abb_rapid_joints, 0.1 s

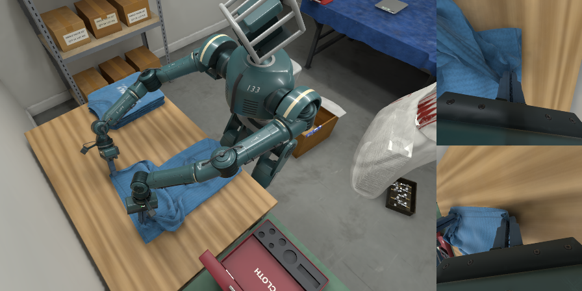R joints 65 36 -73 49 -73 59 0, 631 -239 832, 24 54 -81, 6 -84 -54, 4. L joints 77 -7 -98 29 -105 67 -67, 645 24 836, 27 8 -96, 91 -34 22, 2. Torso joints 402. Base. Camera 696 541 1871, -39 -46 -80, -76 65 0
T_ROB_R: MoveAbsJ [64.6,35.6,-73.2,48.9,-72.7,59.0,-0.2], vmax, fine, tool0;
T_ROB_R: g_MoveTo 4.1;
T_ROB_L: MoveAbsJ [77.4,-7.4,-97.6,29.3,-105.2,67.3,-67.1], vmax, fine, tool0;
T_ROB_L: g_MoveTo 2.2;
Set_torso [402.1];
Set_base [0.0,0.0,0.0];

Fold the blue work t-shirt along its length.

T_ROB_R: g_MoveTo 6.0;
T_ROB_L: MoveAbsJ [77.1,-4.7,-97.9,33.2,-107.2,62.2,-61.8], vmax, fine, tool0;
T_ROB_L: g_MoveTo 0.0;
Set_base [0.1,0.0,0.0];
